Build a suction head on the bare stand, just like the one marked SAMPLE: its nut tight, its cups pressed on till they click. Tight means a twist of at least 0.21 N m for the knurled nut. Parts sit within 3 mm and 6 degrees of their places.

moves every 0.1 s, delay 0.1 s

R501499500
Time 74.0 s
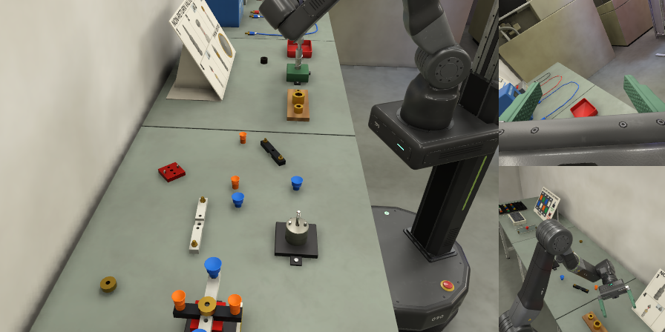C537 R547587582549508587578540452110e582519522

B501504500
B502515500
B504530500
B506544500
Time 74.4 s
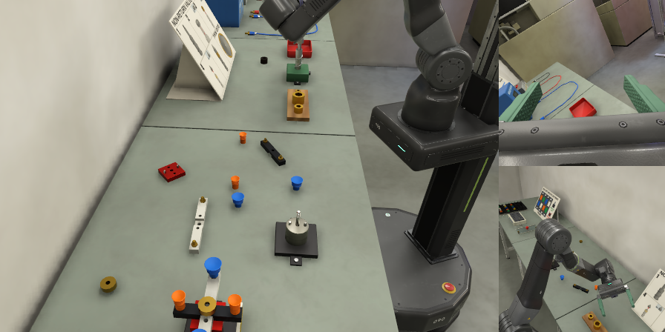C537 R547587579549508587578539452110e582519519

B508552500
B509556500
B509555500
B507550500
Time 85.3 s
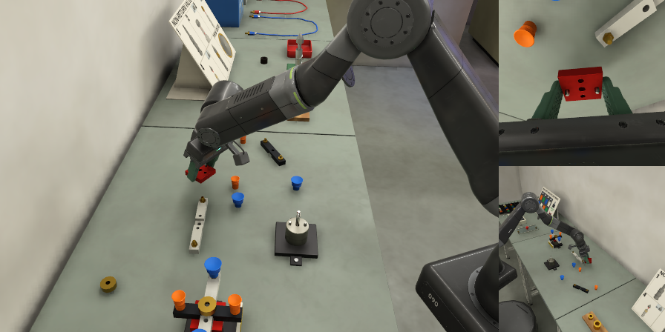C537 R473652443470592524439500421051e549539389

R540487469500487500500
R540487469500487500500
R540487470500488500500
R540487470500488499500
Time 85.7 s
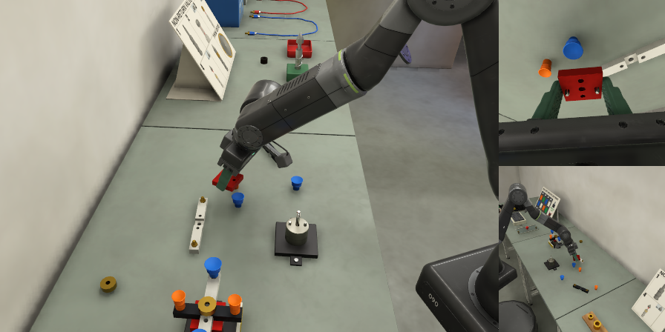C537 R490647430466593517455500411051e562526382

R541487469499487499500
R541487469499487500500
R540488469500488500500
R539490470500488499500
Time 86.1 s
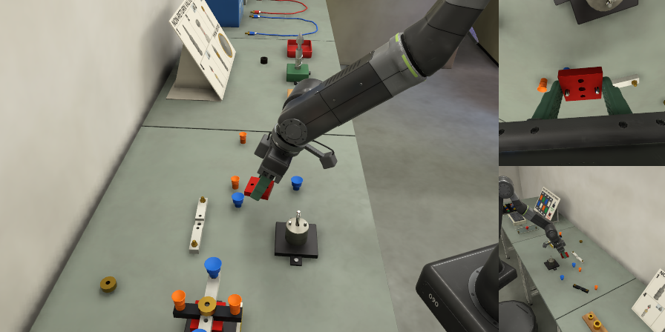C537 R507642416464593510473500404051e578516376

R534494474500489499500
R526498479499491500500
R518503485499494500500
R511509491500496500500
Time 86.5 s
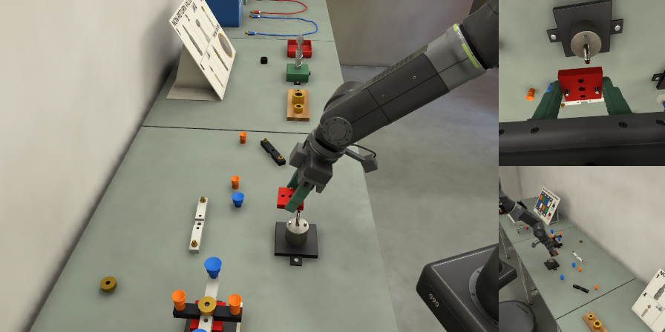C537 R522639405462593504488500401051e590511370

R506509495
R503505498
hold
hold
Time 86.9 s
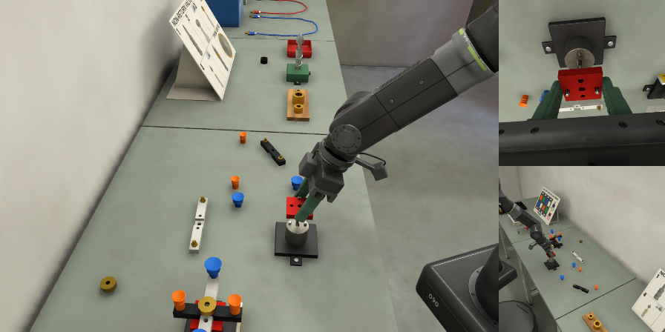C537 R525642402462593503492500400051e590511370

hold
R500500500
R501501501
R501502501
R501504500
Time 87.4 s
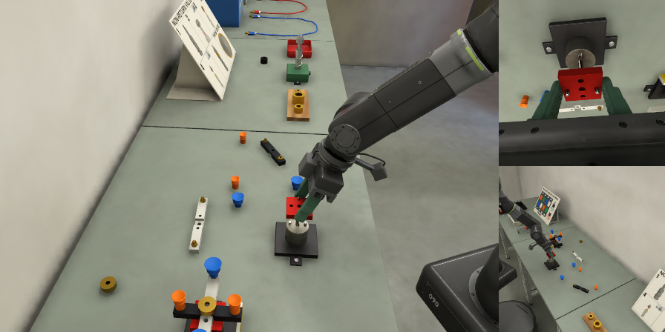C537 R525643403462593503492500400051e590511371

R501505499
R501505499
R501504500
R500504500
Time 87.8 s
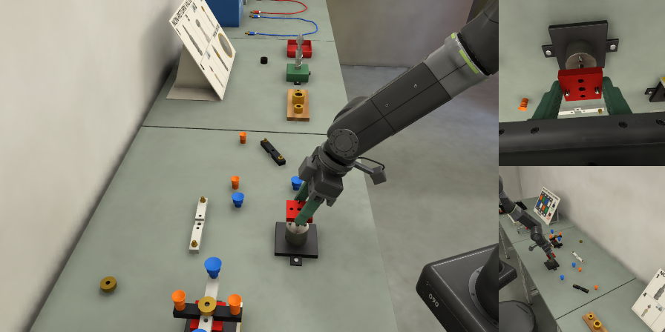C537 R525645403462593503492500400051e587512371

R500504499
R501503499
hold
R502500500
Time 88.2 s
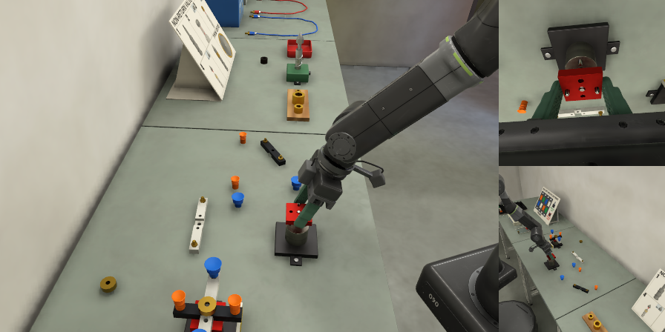C537 R525647403462593503492500400051e585513372

R501500500
R500500500
hold
R500499499
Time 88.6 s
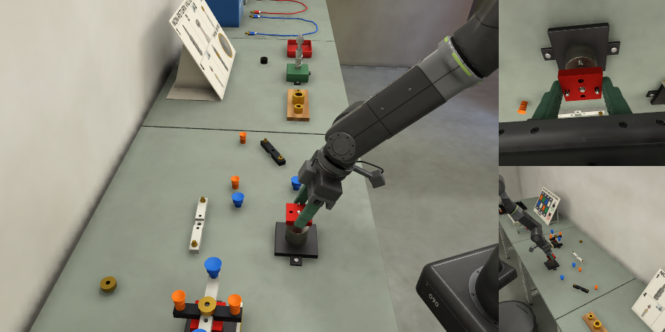C537 R525647403462593503492500400051e585513372

hold
R501500499
R502501500
R501503500
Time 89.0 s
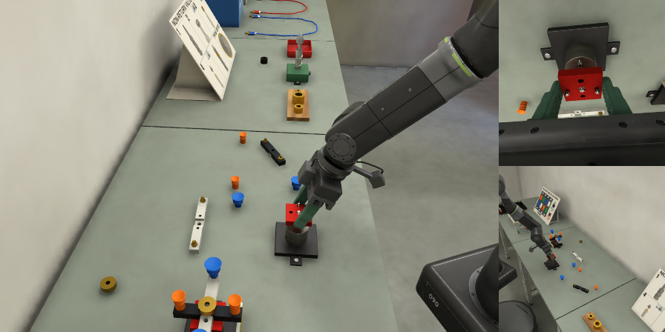C537 R525647403462593503492500400051e585513372

R500505500
R500505499
R501505499
R501505499
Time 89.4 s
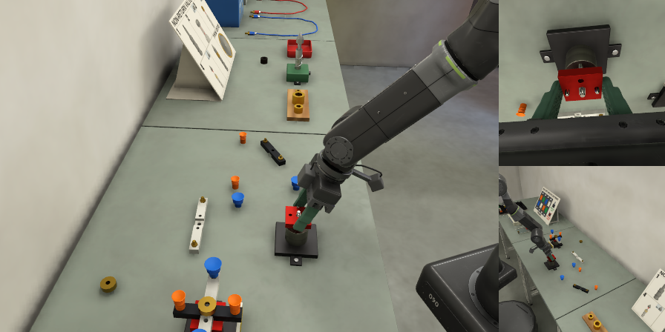C537 R525649403462593503492500400051e583514373

R501505500
R501505500
R501505500
R501505499
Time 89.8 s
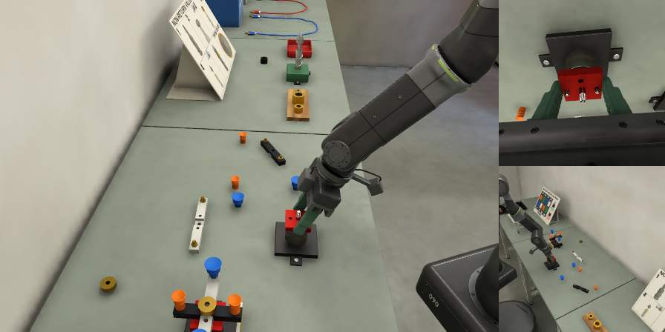C537 R525652403462593503492500400051e581515374

R501503499
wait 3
R500500500500500500515
R500500500500500500512
hold
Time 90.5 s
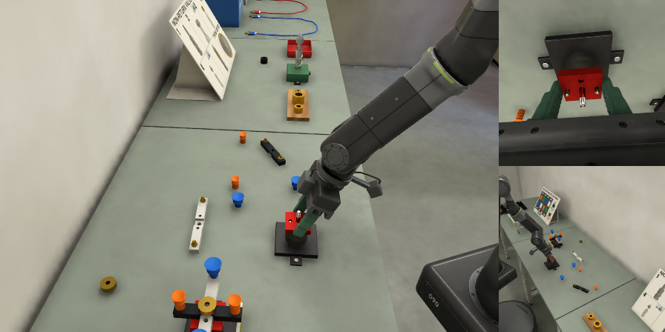C537 R525653403462593503492500400051e579515374

hold
hold
hold
R501498499
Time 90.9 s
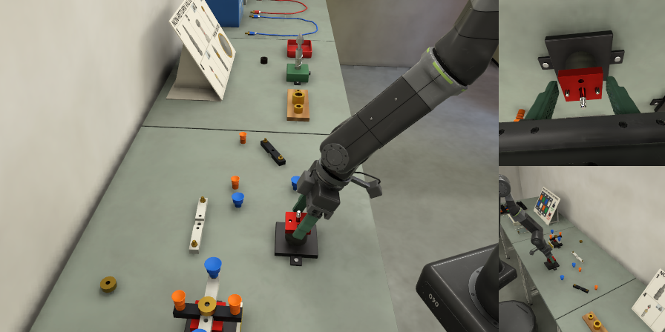C537 R525653403462593503492500400063e579516374

R498490500500502500500
R494482501500505500500
R487482502500511500500
R481487503500516500500
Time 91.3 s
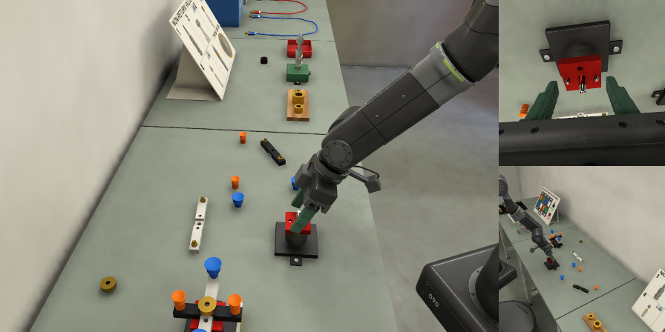C537 R523648403463593505486500401063e582514373

R477493504500518500500
R477497505500519500477
R477499505500519500500
R477500504500519500500
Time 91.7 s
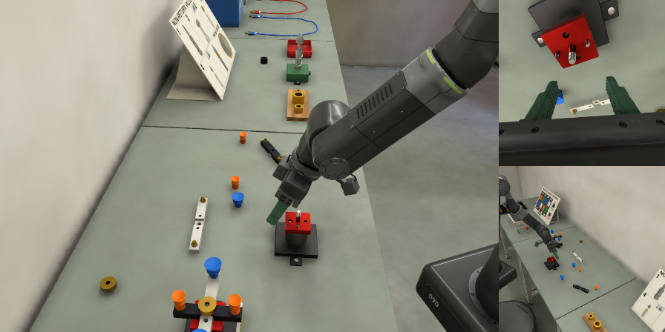C537 R513646406466593515460500408063e579515370

R478502504500520500500
R478503504500520501500
R478503504499519501500
R478502504499519500500
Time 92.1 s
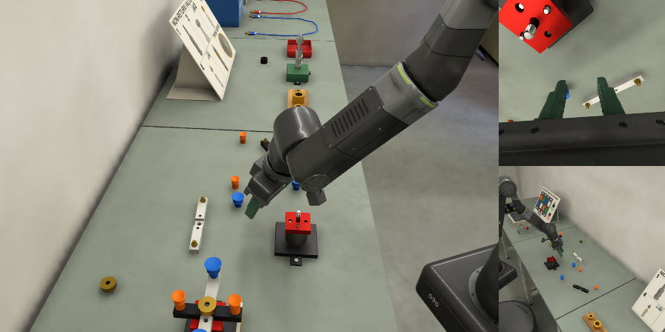C537 R502647408472593524435500424040e570519370

R478502505500519500500
R479503504500519500500
R479503503500519500500
R478503503500518500500
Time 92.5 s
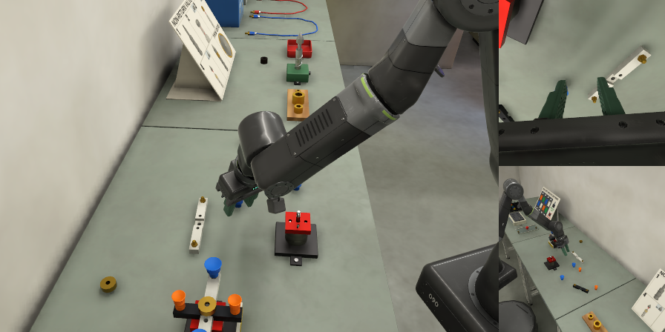C537 R493648410481593530416500446040e562524370

R479503504500518500500
R479504504500519500500
R479505503500519501500
R479506503500519501500
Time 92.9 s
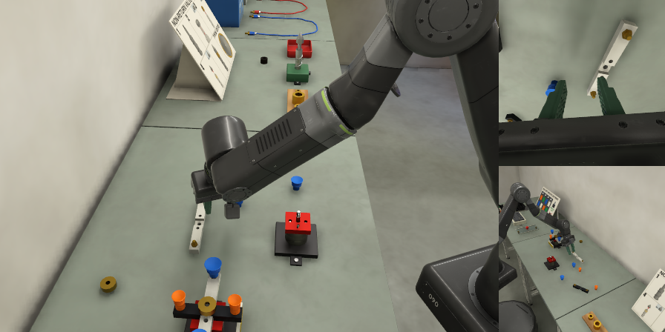C537 R483651412490594534404500472040e552531369

R480507503500518500500
R480510503500517500500
R485513502500513500500
R492514501500508500500
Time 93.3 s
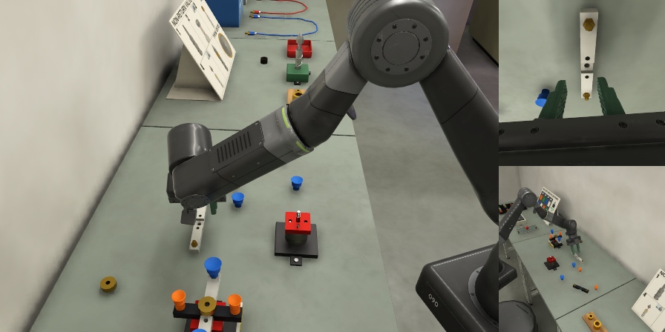C537 R473655413499594535400500499040e542541370

R498508500500504500500
hold
R501499499
hold
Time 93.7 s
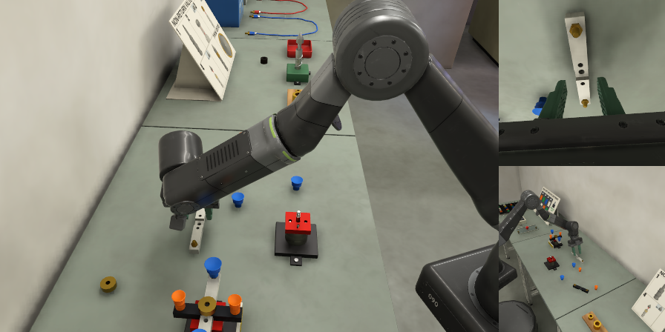C537 R472658413502594535400500504040e538545370

hold
R501499500
hold
R502498500
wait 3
R501506499
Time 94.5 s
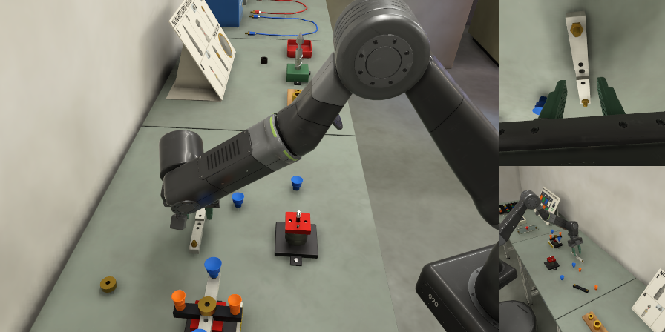C537 R472658414502594535400500504040e539545370

R501514499
R501517499
R501514499
R502508499
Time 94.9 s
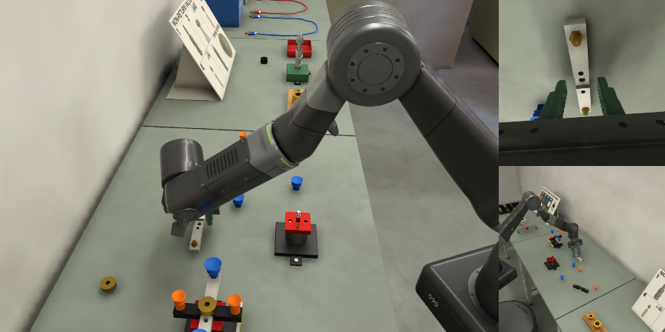C537 R472663413502594535400500504040e536547370

hold
hold
R501498500
R501499500500500500460
hold
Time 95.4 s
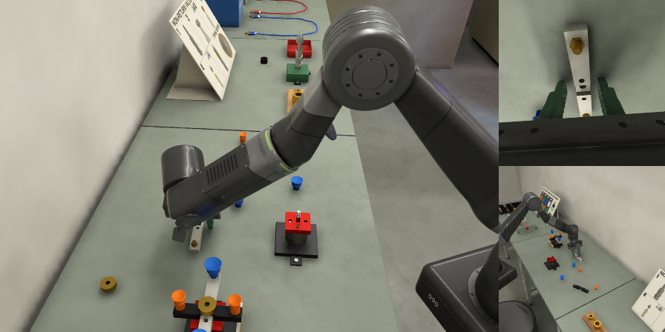C537 R472665413502594535400500504040e536549370

hold
hold
hold
hold
R502497499
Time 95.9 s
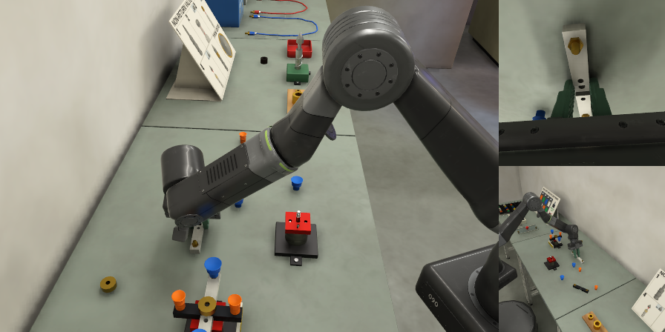C537 R472665413502594535400500504019e536549370

R506489498
R513479497
R527473495
R540471492500501500500
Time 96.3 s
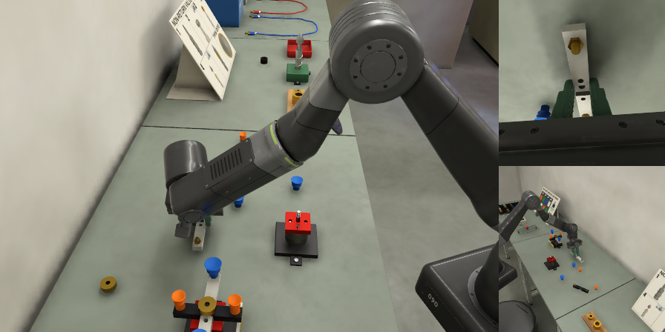C537 R475661413502594535400500504020e539545370

R547472490
R549475489500501500500
R550477490500502500500
R550477490
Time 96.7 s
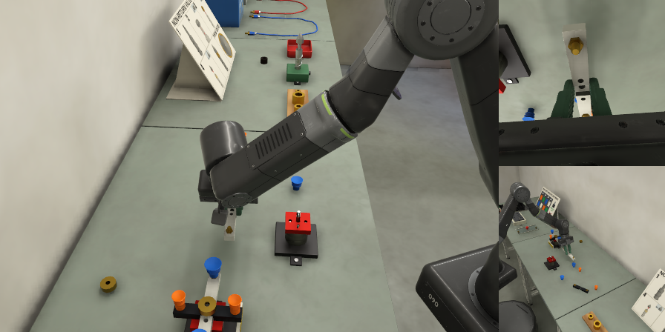C537 R494650409501594535400500505020e554530367

R550478489
R549481489500501499500
R541487491
R532493494500501500500
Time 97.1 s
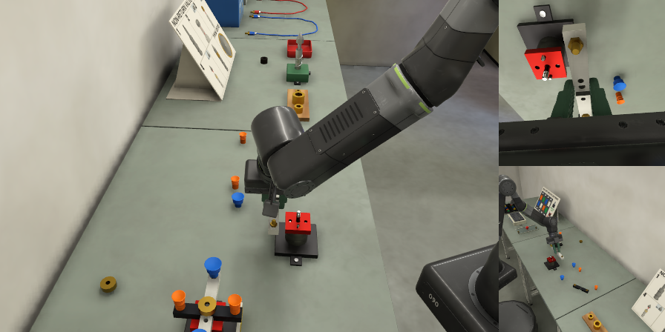C537 R515641404502594535400500507020e572518364

R521502496500501500500
R513508497
R506507498
hold
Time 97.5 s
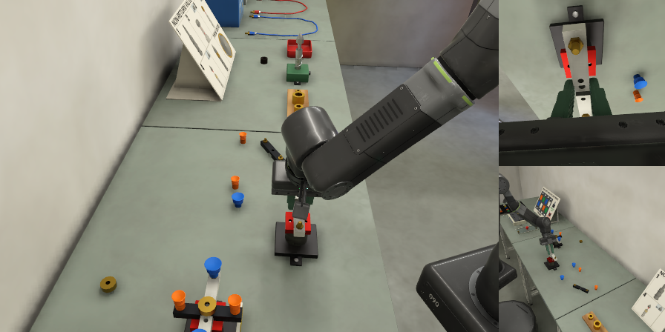C537 R525641402502594535400500508020e578515363

hold
R501499500
hold
R501500500
R501501500
R500502500
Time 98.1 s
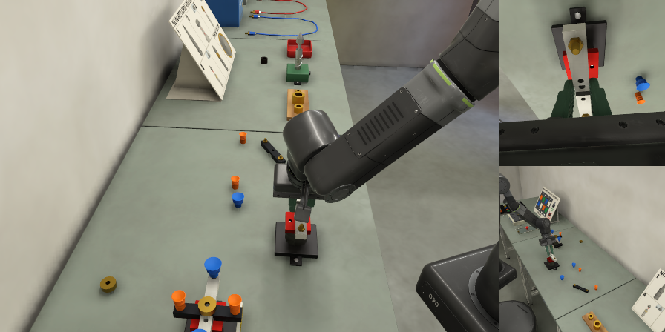C537 R525642402503594535400500508020e578515364

R500503500
R501504500
R501504500
R501503500
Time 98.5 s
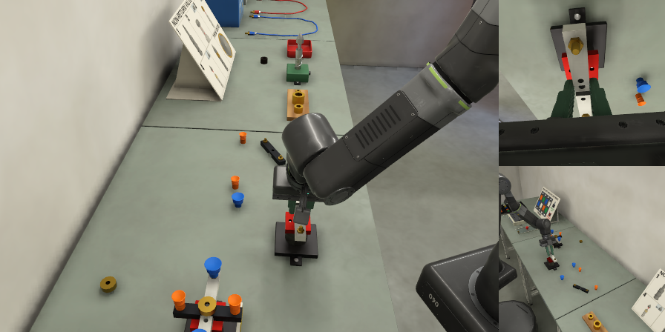C537 R525643402503594535400500508020e576516364

R501503500
R501504499
R501504499
R501502500
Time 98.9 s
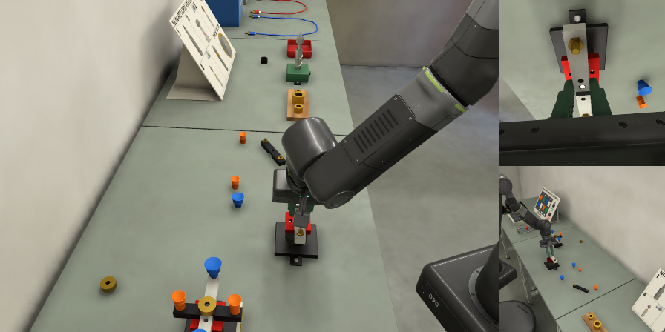C537 R525645402503594535400500508020e575517364

R501501500
R501501499
hold
R502500499
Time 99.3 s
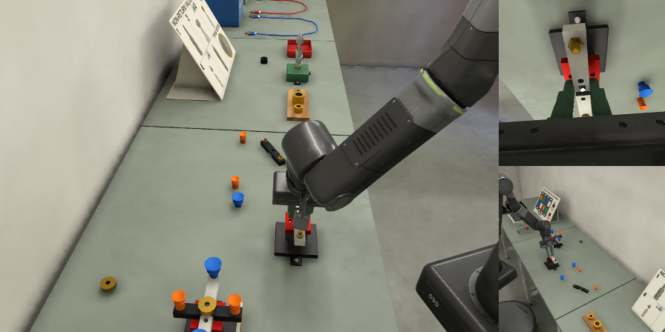C537 R525646402502594535400500508020e574517364

R502500500
R501500501
hold
R501500500
R501501499
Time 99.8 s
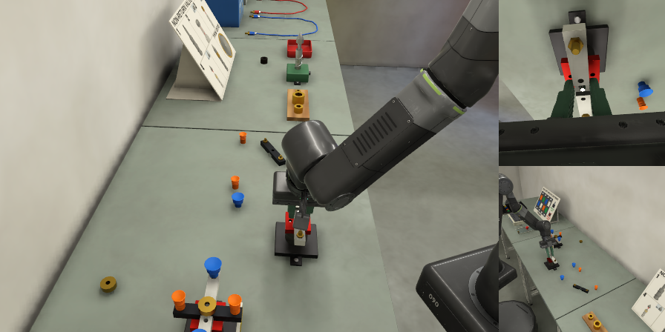C537 R525646402502594535400500508020e574517364

R501503499
R501505499
R500499500500500500500
R501499500
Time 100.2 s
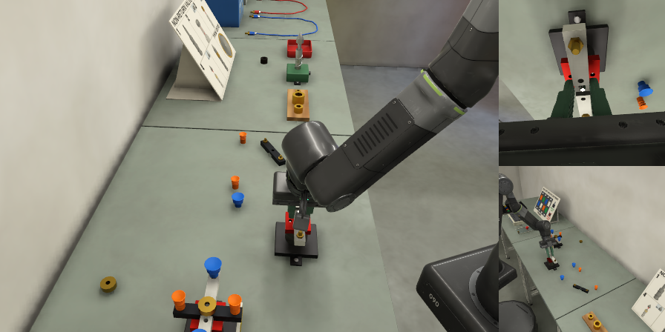C537 R525646402502593536400499508020e574517364

hold
hold
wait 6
R501500499
R502501499
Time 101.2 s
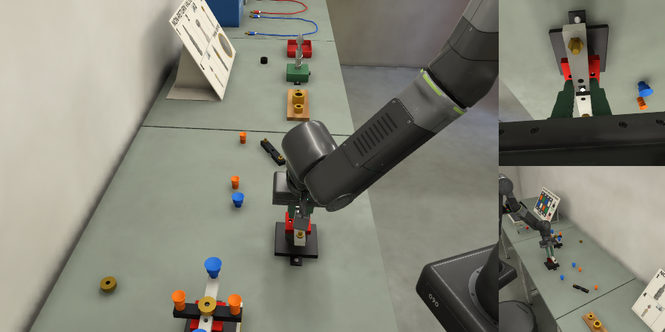C537 R525646402502593535400500508020e574517364

hold
hold
R501501500
hold
R500501500
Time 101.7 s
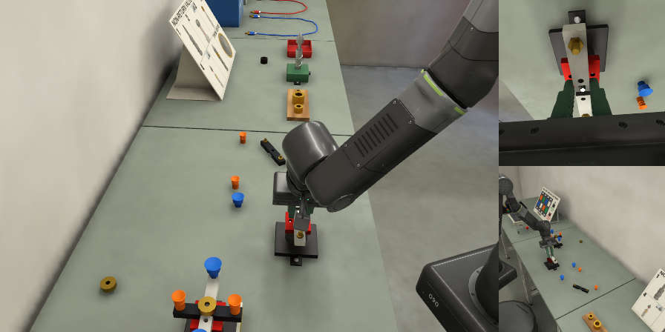C537 R525646402502593536400499508020e574517364

R501502499
hold
R502503499
R501505500
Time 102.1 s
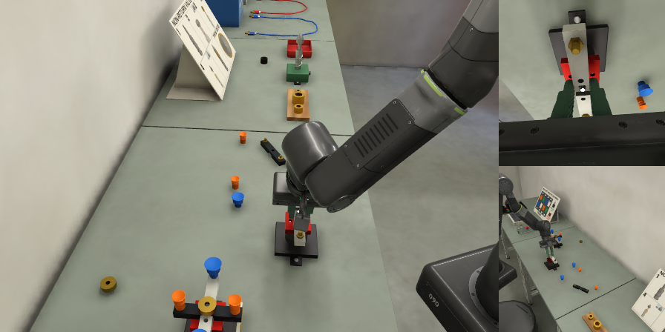C537 R525646402502593536400499508020e574517364

R501507500
R501499500
hold
hold
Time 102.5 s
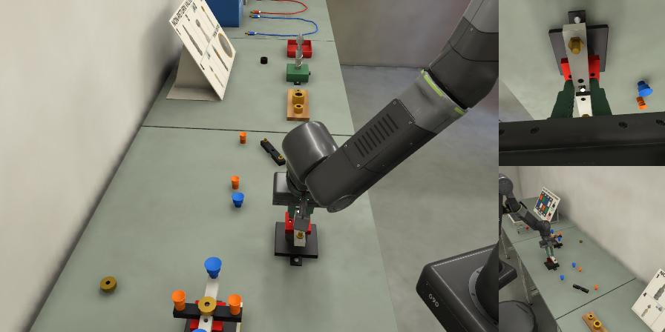C537 R525646402502593536400500508020e574517364

hold
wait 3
R501498499499501499500
R501499499
R501501500
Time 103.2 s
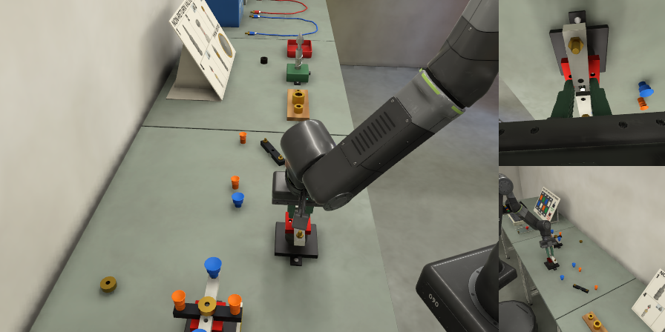C537 R525646402504594534400501509020e574517364

hold
R502501500
hold
R501501501
R500501500
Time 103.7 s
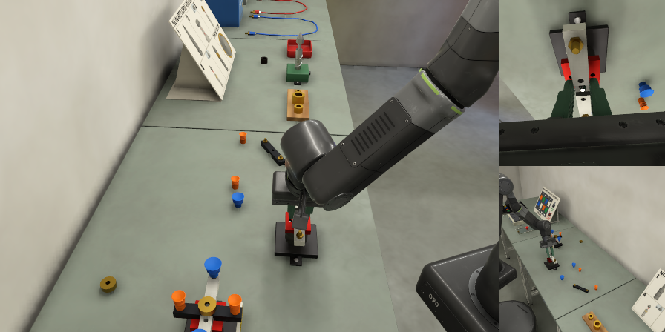C537 R525646402503594535400500509020e574517364

R500501499
R501501499
R502502500
R502501500
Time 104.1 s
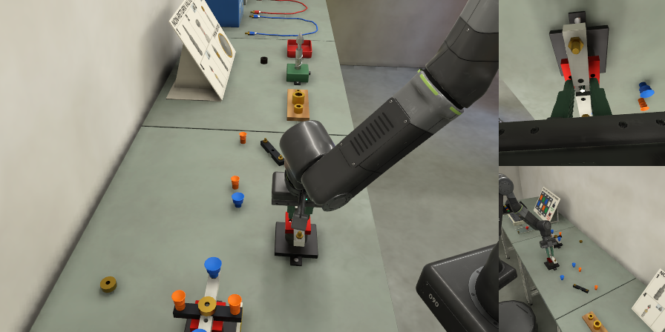C537 R525647402504594535400501509020e573517364

R502502500
R501504500
R501504500500500500500
R501504500
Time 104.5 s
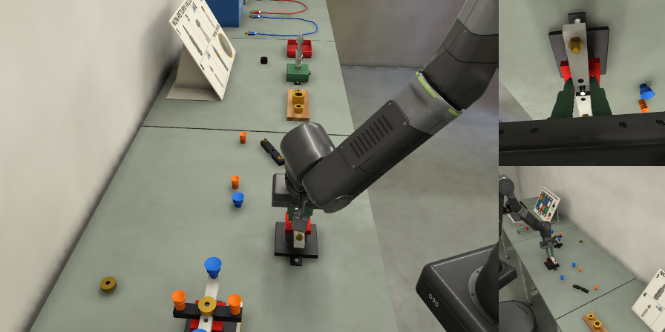C537 R525648402503594534400500509020e572518364

R501504500
R501503500
hold
hold
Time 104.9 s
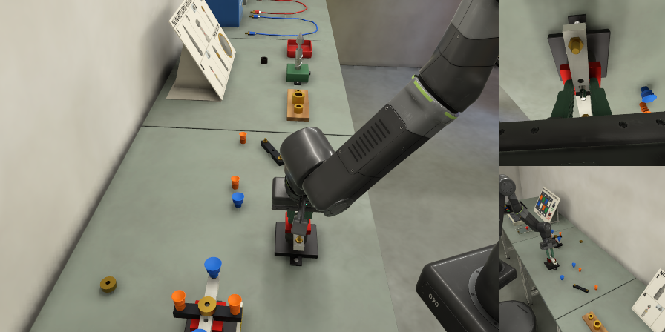C537 R525650402503594534400500508020e571519365

R501499500
hold
hold
hold
R501499500500500500520
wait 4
